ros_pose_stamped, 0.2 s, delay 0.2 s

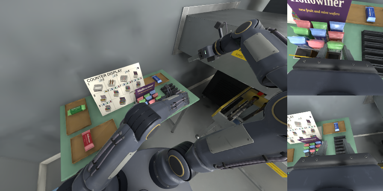R 464 -441 1266, 69 16 -71, 20 -98 -2, 52. L 455 -261 971, 66 25 -71, 32 -95 -3, 49. Base. Camera 47 -24 1534, 64 -18 -75, -27 -96 0
right_pose: {position: {x: 0.4637, y: -0.4406, z: 1.2660}, orientation: {x: -0.919, y: -0.090, z: -0.380, w: 0.048}}
right_gripper: {position: 0.0519}
left_pose: {position: {x: 0.4550, y: -0.2606, z: 0.9712}, orientation: {x: -0.914, y: -0.143, z: -0.372, w: 0.076}}
left_gripper: {position: 0.0491}
base: {forward: 0.0000, left: 0.0000, turn_left: 0.000}

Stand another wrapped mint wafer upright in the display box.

right_pose: {position: {x: 0.4643, y: -0.4408, z: 1.2652}, orientation: {x: -0.920, y: -0.078, z: -0.380, w: 0.054}}
right_gripper: {position: 0.0569}
left_pose: {position: {x: 0.4556, y: -0.2603, z: 0.9712}, orientation: {x: -0.914, y: -0.143, z: -0.371, w: 0.076}}
left_gripper: {position: 0.0641}
base: {forward: 0.0000, left: -0.0001, turn_left: 0.000}
